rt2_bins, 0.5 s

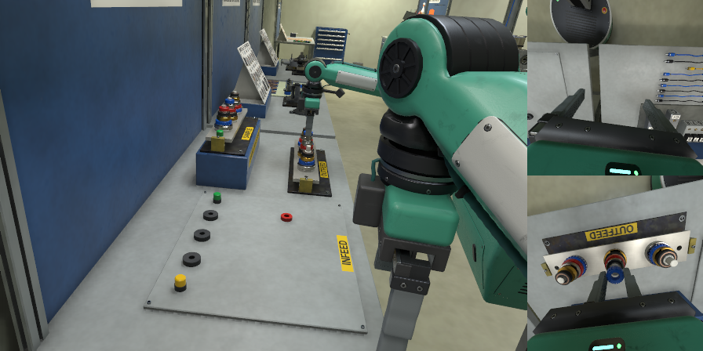R 514 -624 138, 0 0 -100, -16 99 0, 31. L 320 387 293, 0 -1 -100, 0 100 -1, 110. Camera 380 703 537, 19 -90 -40, -97 -24 7

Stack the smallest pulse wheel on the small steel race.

0 128 128 117 128 128 128 255 128 128 128 128 128 128 0
